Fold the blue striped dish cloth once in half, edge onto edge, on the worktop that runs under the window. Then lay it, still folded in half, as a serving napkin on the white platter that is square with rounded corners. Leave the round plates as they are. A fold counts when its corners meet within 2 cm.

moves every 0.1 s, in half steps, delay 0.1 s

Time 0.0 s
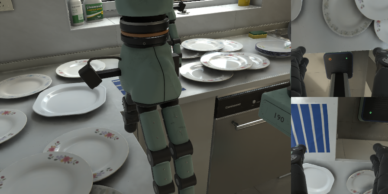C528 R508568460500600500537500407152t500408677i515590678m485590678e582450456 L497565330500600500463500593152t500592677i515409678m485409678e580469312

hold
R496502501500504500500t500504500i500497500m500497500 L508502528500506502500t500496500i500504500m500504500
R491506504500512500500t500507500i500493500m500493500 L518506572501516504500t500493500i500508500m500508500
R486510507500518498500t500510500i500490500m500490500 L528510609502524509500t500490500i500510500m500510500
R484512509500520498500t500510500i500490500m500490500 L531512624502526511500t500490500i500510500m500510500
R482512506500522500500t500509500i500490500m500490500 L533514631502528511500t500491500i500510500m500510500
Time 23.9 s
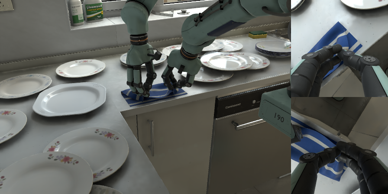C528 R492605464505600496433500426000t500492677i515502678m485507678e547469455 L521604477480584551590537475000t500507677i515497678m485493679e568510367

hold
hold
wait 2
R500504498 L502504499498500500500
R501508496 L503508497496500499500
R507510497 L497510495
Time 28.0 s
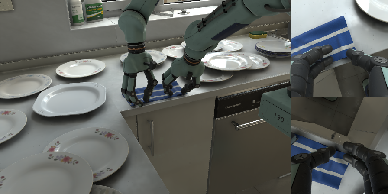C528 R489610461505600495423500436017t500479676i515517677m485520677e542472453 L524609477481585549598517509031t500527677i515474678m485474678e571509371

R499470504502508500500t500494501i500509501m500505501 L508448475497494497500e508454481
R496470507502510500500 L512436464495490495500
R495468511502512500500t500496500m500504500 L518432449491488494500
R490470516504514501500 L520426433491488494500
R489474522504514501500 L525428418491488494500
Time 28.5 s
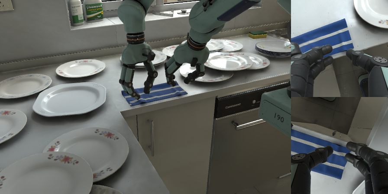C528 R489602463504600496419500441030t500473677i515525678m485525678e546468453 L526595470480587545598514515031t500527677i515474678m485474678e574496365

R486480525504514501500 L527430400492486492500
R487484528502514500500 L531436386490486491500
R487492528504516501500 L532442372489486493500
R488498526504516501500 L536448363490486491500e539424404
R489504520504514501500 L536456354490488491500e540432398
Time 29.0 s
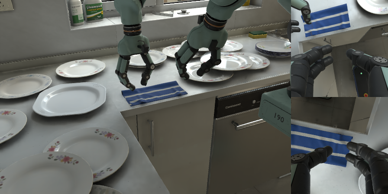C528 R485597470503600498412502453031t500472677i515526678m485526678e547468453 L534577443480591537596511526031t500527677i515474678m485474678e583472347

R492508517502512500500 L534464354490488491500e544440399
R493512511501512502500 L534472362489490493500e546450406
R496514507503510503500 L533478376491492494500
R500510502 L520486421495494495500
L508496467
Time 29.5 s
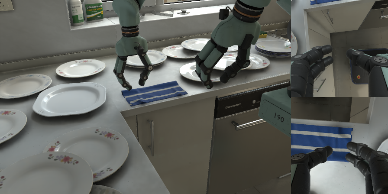C528 R483600474502600500407502463031t500472677i515526678m485526678e544470453 L543568407481594528593509535031t500527677i515474678m485474678e595457322

hold
hold
L498498500498500500500
hold
L500500500
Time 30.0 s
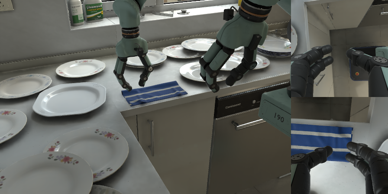C528 R483600474501600501407502464031t500472677i515526678m485526678e544470452 L544568403482595527593507536031t500527677i515474678m485474678e597456319

R502508500
R503526503500502500500
R503540505
R501544504
R500536500
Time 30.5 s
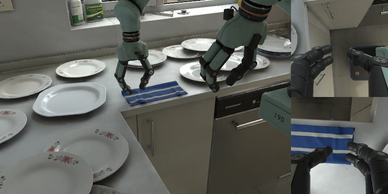C528 R484605474502600501407502464031t500472677i515526678m485526678e542472453 L544568403482595527593508536031t500527677i515474678m485474678e597456320

R502526499
R502516500
hold
Ri500501500m500501500
hold
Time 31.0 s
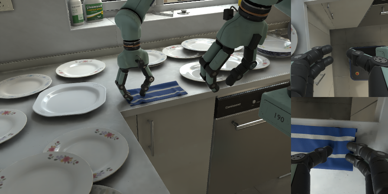C528 R484611474501600501407501464031t500472677i515526678m485526678e539475454 L544568403482595527593508536031t500527677i515474678m485474678e597456320

hold
R506504501t500503500i500497500m500497500
R509504504t500505500i500496500m500496500
R511504505t500505500
R511504505t500505500i500496500m500496500
R512504503t500505500m500496500
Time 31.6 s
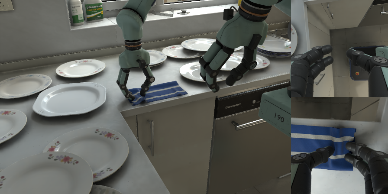C528 R485611475501600501407501464024t500477676i515523677m485523678e540475454 L544568403482595527593508536031t500527677i515474678m485474678e597456320

R512502503i500497501
R509502504t500504501i500497501m500497501
R509502504t500504501i500497501m500497501
R510504502t500505500i500496500m500496500
R508504502t500506500i500495500m500495500
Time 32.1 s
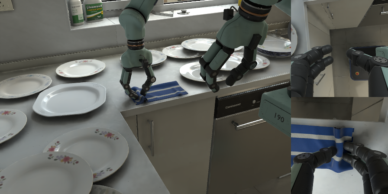C528 R487611476501600501407501464012t500484677i515518678m485518678e541474455 L544568403482595527593507536031t500527677i515474678m485474678e597456320

R506504501t500505500i500495500m500495500
Rt500505500i500496500m500496500
Rt500505500i500496500m500495500
Rt500505500i500496500m500496500
Ri500496500m500495500
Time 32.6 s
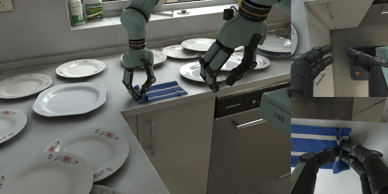C528 R488611476501600501407501464000t500492677i515512678m485512678e541474455 L544568403482595527593508536031t500527677i515474678m485474678e597456320

Rt500500499i500495500m500495500
Rt500500499i500494499m500494499
Ri500494499m500499499
R502502500i500494499
R502490500i500499499m500498499
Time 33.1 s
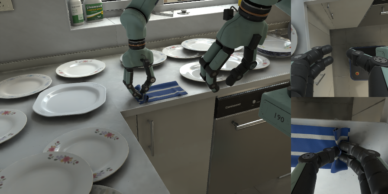C528 R488611476501600501407501464000t500490677i515509679m485510678e541474455 L544568403482595527593508536031t500527677i515474678m485474678e597456320

R502476500t500506497i500496498m500494498
R500460500t500511495i500492496m500491497
R500450500t500513494i500490496m500490496
R500452500
R498456500
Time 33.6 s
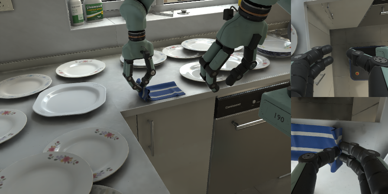C528 R488602476501600501407501464000t500491677i515508678m485508678e545470454 L544568403482595527593507536031t500527677i515474678m485474678e597456320

R494446499
R490434498500502502500
R484430496
R476432497499504504500
R466438494499504504500
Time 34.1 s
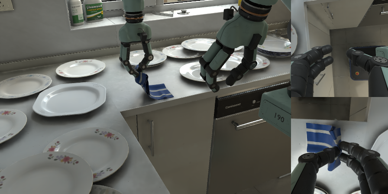C528 R485586475499600501406500465000t500491677i515508678m485508678e552464453 L544568403482595527593507536031t500527677i515474678m485474678e597456320

R457444492499504506500
R449452490500506508500
R443460491500506508500
R437470489500506508500
R433476489500506508500
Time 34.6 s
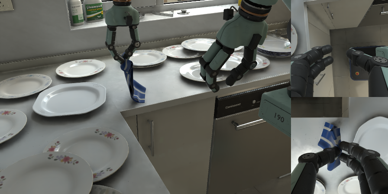C528 R473573473493600500405494470000t500491677i515508678m485508678e553462452 L544568403482595527593508536031t500527677i515474678m485474678e597456320

R431484488500506508500e465520484
R431488488500504508500e463524483
R429494488500504508500e462528487
R437496489498504508500e467526490
R464498494499504506500
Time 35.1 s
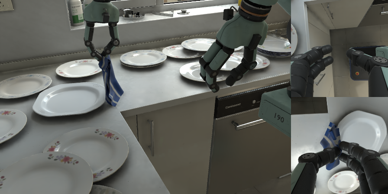C528 R454570470487599501404487474000t500491677i515508678m485508678e544468448 L544568403482595527593508536031t500527677i515474678m485474678e597456320

hold
hold
hold
hold
R500500500
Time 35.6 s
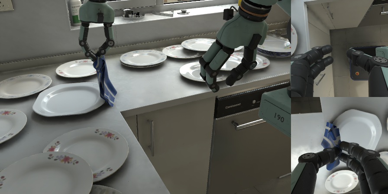C528 R451570470485599500404486476000t500491677i515508678m485508678e542470447 L544568403482595527593507536031t500527677i515474678m485474678e597456320

hold
R488500499500502502500
R466502498501504506500
R448506496500506510500
R439514496499508512500
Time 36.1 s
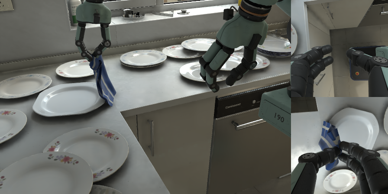C528 R447570469482598501404483478000t500491677i515508678m485508678e540471447 L544568403482595527593508536031t500527677i515474678m485474678e597456320

R437524498499508514500
R437536496499510514500
R435548495501510515500
R431560494500510516500
R431566494500510516500
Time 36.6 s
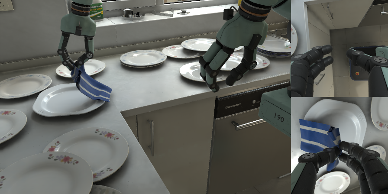C528 R430579468472596502405472486000t500491677i515508678m485508678e531481445 L544568403482595527593508536031t500527677i515474678m485474678e597456320

R431570494500508516500
R431566494499508514500
R433562495500506510500
R439554496501504506500
R449544496
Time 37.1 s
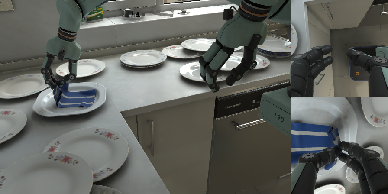C528 R412596467463593504407463492000t500491677i515508678m485508678e520499444 L544568403482595527593508536031t500527677i515474678m485474678e597456320

R464528498
hold
hold
R500498500
R500500500500500502500
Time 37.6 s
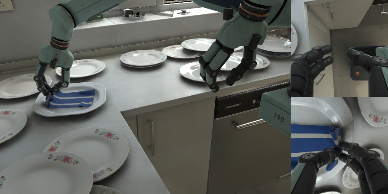C528 R406601467462592504408462493000t500491677i515508678m485508678e515511443 L544568403482595527593508536031t500527677i515474678m485474678e597456320

hold
hold
hold
hold
R502508499
R506516499
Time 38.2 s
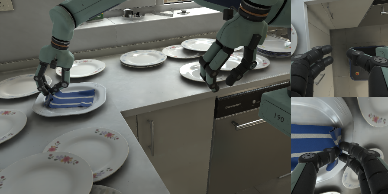C528 R406601467461592504408461493000t500491677i515508678m485508678e515510444 L544568403482595527593507536031t500527677i515474678m485474678e597456320

R512520501
R514518501
R514516501
R508514500
R504508499
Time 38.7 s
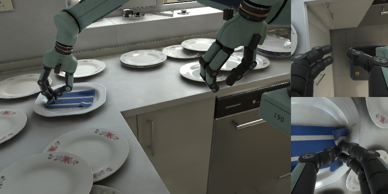C528 R408605467461592504408461493000t500491677i515508678m485508678e516509444 L544568403482595527593507536031t500527677i515474678m485474678e597456320

hold
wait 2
R500500500
hold
hold
R492500500
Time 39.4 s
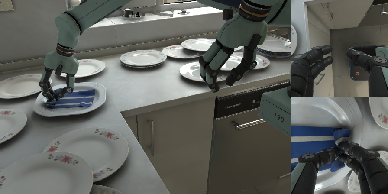C528 R409607467461592504408461493000t500491677i515508678m485508678e516509444 L544568403482595527593507536031t500527677i515474678m485474678e597456320

R484500498
R478502499
R476500498
R476498498
R480498499
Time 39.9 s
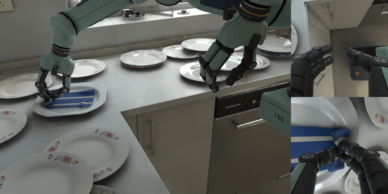C528 R405607467461592504408462493000t500491677i515508678m485508678e514515444 L544568403482595527593508536031t500527677i515474678m485474678e597456320

R488498499
hold
hold
hold
hold
hold
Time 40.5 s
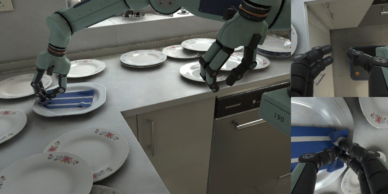C528 R402606466461592504408461493000t500491677i515508678m485508678e512519443 L544568403482595527593507536031t500527677i515474678m485474678e597456320

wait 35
R500498500
R498498500t500506496i500496497m500496497
R498496500t500494499i500507499m500507500
R496496499t500485500i500515500m500515500
R496494501t500483501i500516501m500516501
R496496501
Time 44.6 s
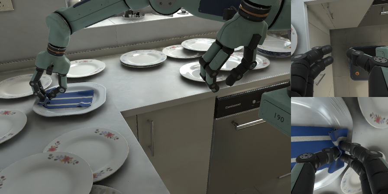C528 R401606466461592504408461493005t500486676i515514677m485514677e512520443 L544568403482595527593507536031t500527677i515474678m485474678e597456320

R496496499t500495500i500505500
R494496499i500501500m500501500
hold
R496498501
R496496499
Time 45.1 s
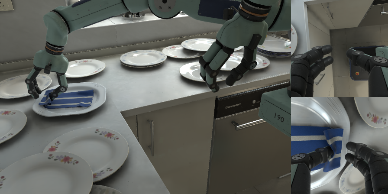C528 R400605466461592504408461493028t500474676i515525678m485525678e512522443 L544568403482595527593507536031t500527677i515474678m485474678e597456320

hold
R498498500
hold
hold
hold
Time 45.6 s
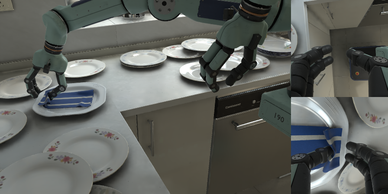C528 R399604466461592504408461493028t500474676i515525678m485525678e511524443 L544568403482595527593507536031t500527677i515474678m485474678e597456320

R509500498507502497500
R515502497516506493500
R519502496522508495500
R519504496524508495500
R517504498524506493500
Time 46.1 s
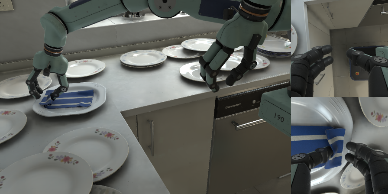C528 R402605466464592514407465492028t500474676i515525678m485525678e511520438 L544568403482595527593507536031t500527677i515474678m485474678e597456320

R513508497523506491500
R507510497517504490500
R501506496513502489500
R500504498
hold
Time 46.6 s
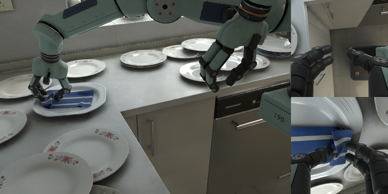C528 R405606466471591530404473491028t500474676i515524678m485525678e510523429 L544568403482595527593508536031t500527677i515474678m485474678e597456320

hold
R500502500
Ri500502500
R500504502500500502500
R501506502498500508500
R504506501498500510500i500503501
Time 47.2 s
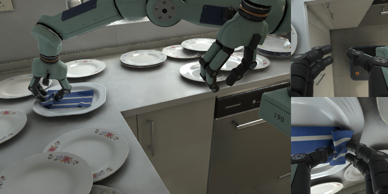C528 R405607466471591531404473491027t500474676i515523677m485525678e510523429 L544568403482595527593507536031t500527677i515474678m485474678e597456320

R502504499
hold
R499504498i500502501
Rt500498501
Rt500496501i500505501m500502500
R500504498500500498500t500491501i500509501m500506500
R502504499501500496500t500486501i500514501m500509500
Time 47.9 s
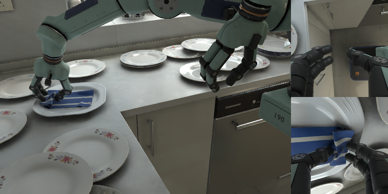C528 R405607466468590530405469491028t500475676i515525678m485525678e511518428 L544568403482595527593508536031t500527677i515474678m485474678e597456320

R504504499501502494500t500483501i500517501m500509500
R504506499501502494500t500484501i500516501e497516505
R506508499501502494500t500487501i500505500e498512508
R508508500503502495500t500489501i500497500e499508506
R506508501503500495500t500500501i500496499m500497499e500510502
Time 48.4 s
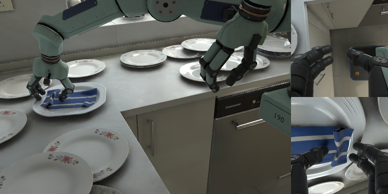C528 R406606466472591532404474491054t500462676i515541679m485535678e510521429 L544568403482595527593508536031t500527677i515474678m485474678e597456320

R506508501t500508500i500494499m500494499
R504508501500502498500t500514498i500492498m500491498
Rt500513497i500492498m500492498
R502506500500500498500t500496501i500499501m500505501
R501502502t500491502
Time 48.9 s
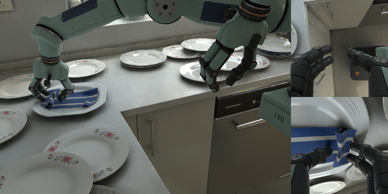C528 R407608466475591534403476492033t500473674i515532676m485527676e510522429 L544568403482595527593507536031t500527677i515474678m485474678e597456320

Rt500490502i500505502
Rt500493501i500504501
Rt500494501i500504501
Rt500494501m500501500
Rt500494502i500504501
Rt500494502i500504501e502500511
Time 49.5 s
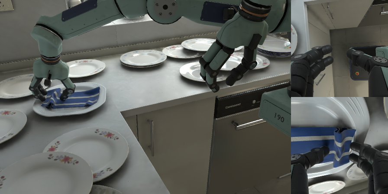C528 R407607466475591534403477491047t500465676i515534678m485535678e510522429 L544568403482595527593508536031t500527677i515474678m485474678e597456320

hold
R500504500i500504501
R502500499500500498500t500495501
R506494499501502496500i500504500
R511492498503502497500
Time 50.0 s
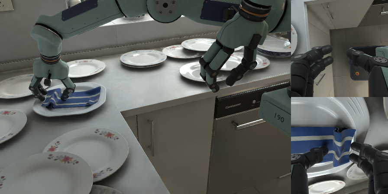C528 R408606466476591534403478491052t500461677i515537679m485535678e510522430 L544568403482595527593507536031t500527677i515474678m485474678e597456320

R515492499507500496500t500501500i500499500
R517498498510500494500t500503499i500497499e501490496
R515504499510502492500t500504499e497510497
R508510502509502490500
R504512499506500491500
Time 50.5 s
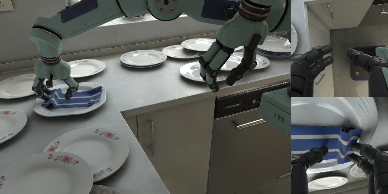C528 R412606466481590540402484491051t500462677i515536678m485535678e510520429 L544568403482595527593508536031t500527677i515474678m485474678e597456320

R502512499503500495500
R500508500
R500506500
R500506500
hold
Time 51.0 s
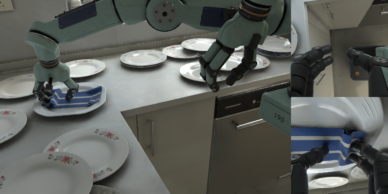C528 R412608466485589542401487491049t500464676i515536678m485535678e509527428 L544568403482595527593508536031t500527677i515474678m485474678e597456320

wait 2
Rt500495500i500504500m500504500
R500504500t500490500i500507500m500507500
R502504500498500500500t500485500i500510500m500510500
Rt500484500i500508500m500509500
R502504500t500486500
R502504500498502501500t500490501
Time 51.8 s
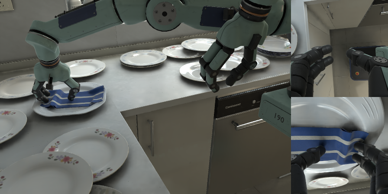C528 R412608466485590542401488491068t500453676i515544678m485544678e509527428 L544568403482595527593508536031t500527677i515474678m485474678e597456320

Ri500502501m500501500
R502504500t500497501i500500501m500499500
R502506500498500500500t500506500i500496500m500496500
R500506500t500511499i500492499m500492499
Rt500514499i500490499m500491499
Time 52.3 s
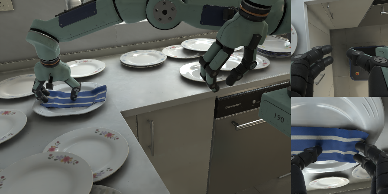C528 R413607466486590541401488492075t500448676i515545678m485546678e509526429 L544568403482595527593508536031t500527677i515474678m485474678e597456320

R498504500i500492499m500493499
Ri500494500m500495500
Rt500503500i500496500m500496500
Rt500502500i500497500
Ri500499500
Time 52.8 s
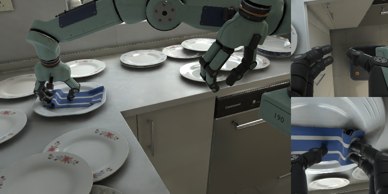C528 R413608466486590540401488492052t500461675i515534677m485536677e509526429 L544568403482595527593508536031t500527677i515474678m485474678e597456320

R498500500498500500500t500494501i500508501m500507501
R498500500496500499500t500484501i500519501m500518501
R498500501496500499500t500480501i500522501m500522501
R500502502496500499500t500482500
R500502502496500501500t500487500i500512500
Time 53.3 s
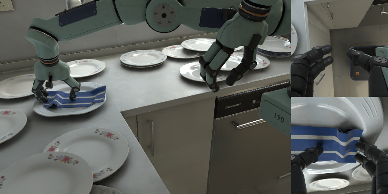C528 R412607466486591538401489492081t500447677i515547678m485552679e509528430 L544568403482595527593508536031t500527677i515474678m485474678e597456319

R498502501496500501500t500491500i500512500
R498502500496500501500i500514500
Rt500497500i500514500
Rt500499500i500515499
Rt500501500i500516499
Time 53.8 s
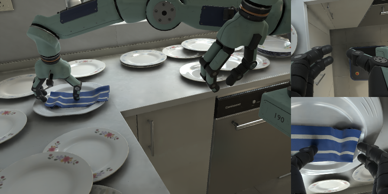C528 R413607467486592536401488492096t500436677i515552678m485557678e509527431 L544568403482595527593508536031t500527677i515474678m485474678e597456320

R498504500t500502500i500515499
Rt500503500
Rt500503500i500513500
Rt500503500
Rt500503500
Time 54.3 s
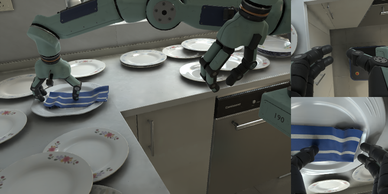C528 R412607467486592535401487492096t500439677i515559678m485557678e509527431 L544568403482595527593508536031t500527677i515474678m485474678e597456320

R498502500498498501500t500498500i500514499m500505500
R498498500494498507500t500495500i500516499
R497496497493492513500
R496494493492486517500t500496500i500506500
R494494488492478517500t500498500i500492501
